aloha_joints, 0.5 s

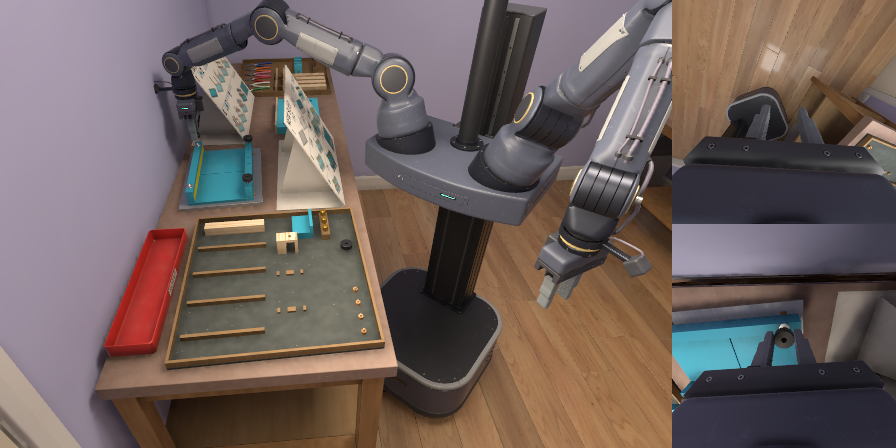R joints 52 52 -19 44 6 68 -21, 356 -727 100, 0 0 -100, -66 -75 0, 28. L joints 26 21 2 113 -29 42 -118, 378 370 141, 0 0 -100, 91 -42 0, 39. Torso joints 587. Base. Camera 1025 400 713, -61 -50 -62, -64 77 0
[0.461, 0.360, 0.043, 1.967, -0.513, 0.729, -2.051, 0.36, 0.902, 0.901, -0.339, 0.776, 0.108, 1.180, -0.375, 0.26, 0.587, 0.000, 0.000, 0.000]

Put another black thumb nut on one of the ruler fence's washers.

[0.461, 0.360, 0.043, 1.968, -0.513, 0.729, -2.051, 0.36, 0.908, 0.919, -0.336, 0.781, 0.111, 1.156, -0.376, 0.18, 0.587, 0.000, 0.000, 0.000]
